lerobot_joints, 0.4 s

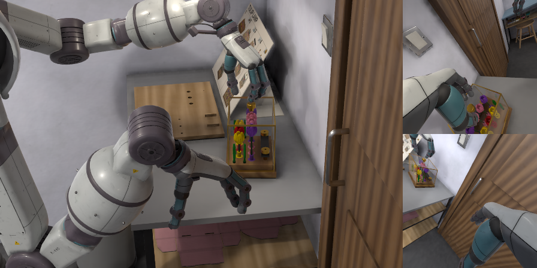R joints 16 1 38 140 21 -114 -25, 419 -407 257, 0 0 -100, 100 0 0, 119, tips 21 -13 152, 30 130 154, 6 130 155. L joints 61 29 -43 83 70 -73 -30, 772 87 236, 1 0 -100, -44 90 -1, 43, tips 21 -26 153, 34 -89 155, 9 -89 154. Torso joints 554. Base. Camera -42 -1424 1068, 36 80 -49, 90 -42 -3
{"right_j1.pos": 16.3, "right_j2.pos": 1.1, "right_j3.pos": 38.2, "right_j4.pos": 140.4, "right_j5.pos": 21.3, "right_j6.pos": -114.2, "right_j7.pos": -24.5, "right_grip.pos": 100, "right_thumb_x.pos": 21.3, "right_thumb_y.pos": -13.5, "right_thumb_z.pos": 151.9, "right_index_x.pos": 30.0, "right_index_y.pos": 129.6, "right_index_z.pos": 153.6, "right_middle_x.pos": 5.7, "right_middle_y.pos": 130.2, "right_middle_z.pos": 154.5, "left_j1.pos": 60.9, "left_j2.pos": 28.8, "left_j3.pos": -43.5, "left_j4.pos": 83.1, "left_j5.pos": 69.6, "left_j6.pos": -73.3, "left_j7.pos": -29.9, "left_grip.pos": 36, "left_thumb_x.pos": 21.2, "left_thumb_y.pos": -25.6, "left_thumb_z.pos": 153.0, "left_index_x.pos": 34.0, "left_index_y.pos": -89.0, "left_index_z.pos": 154.7, "left_middle_x.pos": 9.0, "left_middle_y.pos": -89.1, "left_middle_z.pos": 154.5, "t1.pos": 554.1, "forward.pos": 0.0, "left.pos": 0.0, "turn_left.pos": 0.0}

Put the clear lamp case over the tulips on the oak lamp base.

{"right_j1.pos": 16.3, "right_j2.pos": 1.1, "right_j3.pos": 38.1, "right_j4.pos": 140.4, "right_j5.pos": 21.3, "right_j6.pos": -114.2, "right_j7.pos": -24.5, "right_grip.pos": 100, "right_thumb_x.pos": 21.3, "right_thumb_y.pos": -13.4, "right_thumb_z.pos": 152.0, "right_index_x.pos": 30.0, "right_index_y.pos": 129.5, "right_index_z.pos": 153.6, "right_middle_x.pos": 5.7, "right_middle_y.pos": 130.2, "right_middle_z.pos": 154.5, "left_j1.pos": 59.8, "left_j2.pos": 32.1, "left_j3.pos": -42.3, "left_j4.pos": 91.3, "left_j5.pos": 70.3, "left_j6.pos": -76.0, "left_j7.pos": -25.0, "left_grip.pos": 46, "left_thumb_x.pos": 21.2, "left_thumb_y.pos": -20.6, "left_thumb_z.pos": 153.0, "left_index_x.pos": 34.0, "left_index_y.pos": -95.3, "left_index_z.pos": 154.7, "left_middle_x.pos": 8.9, "left_middle_y.pos": -96.0, "left_middle_z.pos": 154.5, "t1.pos": 554.1, "forward.pos": 0.0, "left.pos": 0.2, "turn_left.pos": 0.0}
